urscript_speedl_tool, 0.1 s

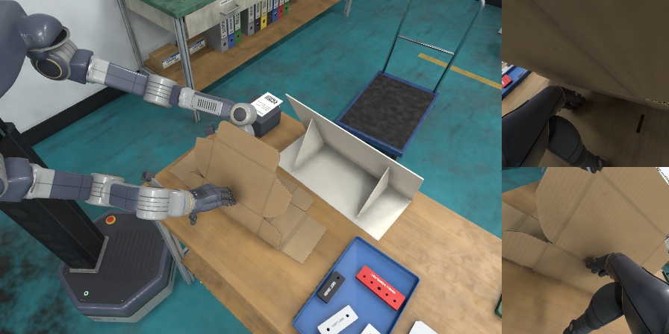R -119 791 467, 9 99 7, 76 -12 64, 96, tips 15 -12 123, 21 107 124, 4 107 125, -13 107 122, -28 104 102. L -54 841 568, -20 97 -9, -22 5 97, 96, tips 16 11 123, 21 -106 124, 4 -107 125, -13 -107 122, -28 -104 102. Base. Camera 1708, 0 79 61, 100 0 0

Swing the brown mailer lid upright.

speedl(in_tool([-0.001, -0.004, -0.003, 0.00, 0.00, 0.00]), a=5) # right
rq_move(19) # right
set_thumb([0.000, 0.000, 0.000]) # right
set_index([-0.001, -0.011, -0.006]) # right
set_middle([0.000, 0.000, 0.000]) # right
set_ring([0.000, 0.000, 0.000]) # right
set_little([0.000, 0.000, 0.000]) # right
speedl(in_tool([0.000, 0.000, 0.000, 0.00, 0.00, 0.00]), a=5) # left
rq_move(22) # left
set_thumb([0.000, 0.000, 0.000]) # left
set_index([0.000, 0.000, 0.000]) # left
set_middle([0.000, 0.000, 0.000]) # left
set_ring([0.000, 0.000, 0.000]) # left
set_little([0.000, 0.000, 0.000]) # left
set_base([0.000, 0.000, 0.00])
